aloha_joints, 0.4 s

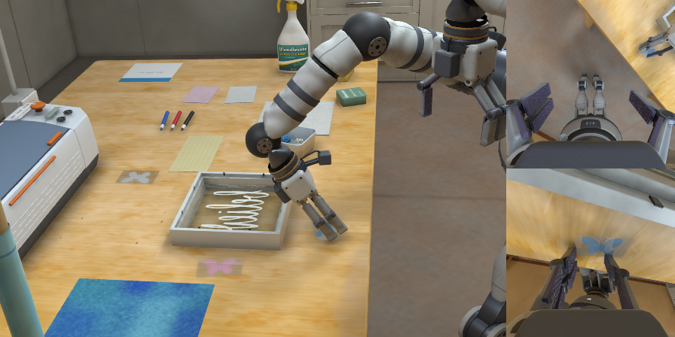R joints 143 5 -16 79 25 -76 1, 396 -250 25, -43 35 -83, -53 -85 -8, 47. L joints 155 10 89 82 131 102 -105, 343 -1 307, 0 0 -100, 0 -100 0, 120. Torso joints 380. Camera 1111 598 773, -47 -74 -48, -82 57 -8
[2.699, 0.181, 1.552, 1.425, 2.288, 1.774, -1.828, 1.00, 2.492, 0.082, -0.285, 1.377, 0.437, -1.334, 0.023, 0.39, 0.380]

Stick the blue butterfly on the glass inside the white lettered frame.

[2.700, 0.180, 1.553, 1.423, 2.288, 1.775, -1.828, 1.00, 2.488, 0.072, -0.288, 1.374, 0.431, -1.338, 0.038, 0.38, 0.380]
